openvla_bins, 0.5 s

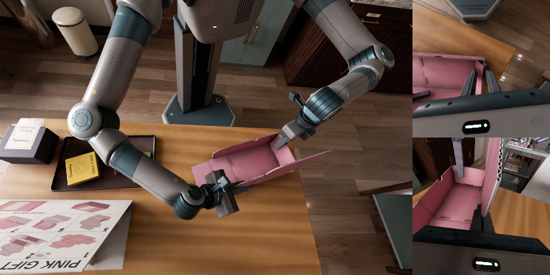R 152 165 649, 76 0 65, 33 86 -38, 2. L 292 27 726, -10 45 89, 85 -42 31, 26. Base. Camera 1482, 11 -43 -90

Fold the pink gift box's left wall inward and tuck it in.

128 128 128 128 128 128 2 132 132 127 130 141 158 26 128 128 128
